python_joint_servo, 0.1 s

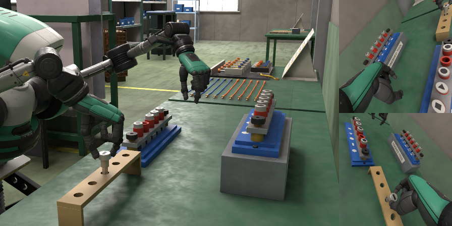R joints 146 72 -98 102 110 -75 -6, 560 -276 108, -1 0 -100, 79 62 -1, 10, tips 15 29 124, 16 64 125, 7 44 68, -10 40 61, -21 39 55. L joints 137 46 -90 81 107 -73 -2, 646 160 136, -1 -2 -100, -76 65 -1, 22, tips 16 -21 124, 15 -73 125, 7 -43 73, -10 -40 63, -21 -39 57. Torso joints 77. Base. Camera 913 -1015 410, -26 93 -26, 96 28 0
right.servo_j([2.542, 1.254, -1.709, 1.776, 1.916, -1.308, -0.099])
right.gripper.move(0.010)
right.move_thumb(0.015, 0.029, 0.124)
right.move_index(0.016, 0.064, 0.125)
right.move_middle(0.007, 0.044, 0.068)
right.move_ring(-0.010, 0.040, 0.061)
right.move_little(-0.021, 0.039, 0.055)
left.servo_j([2.388, 0.800, -1.566, 1.421, 1.872, -1.273, -0.034])
left.gripper.move(0.022)
left.move_thumb(0.016, -0.021, 0.124)
left.move_index(0.015, -0.073, 0.125)
left.move_middle(0.007, -0.043, 0.073)
left.move_ring(-0.010, -0.040, 0.063)
left.move_little(-0.021, -0.039, 0.057)
torso.move(0.077)
base.move(0.000, 0.000, 0.000)

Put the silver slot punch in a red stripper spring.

right.servo_j([2.566, 1.194, -1.670, 1.735, 1.935, -1.358, -0.062])
right.gripper.move(0.000)
right.move_thumb(0.016, 0.045, 0.119)
right.move_index(0.018, 0.048, 0.120)
right.move_middle(0.007, 0.044, 0.067)
right.move_ring(-0.010, 0.040, 0.059)
right.move_little(-0.021, 0.039, 0.053)
left.servo_j([2.369, 0.764, -1.562, 1.335, 1.869, -1.278, -0.084])
left.move_index(0.015, -0.072, 0.125)
left.move_middle(0.007, -0.044, 0.074)
left.move_ring(-0.010, -0.040, 0.065)
left.move_little(-0.021, -0.039, 0.059)
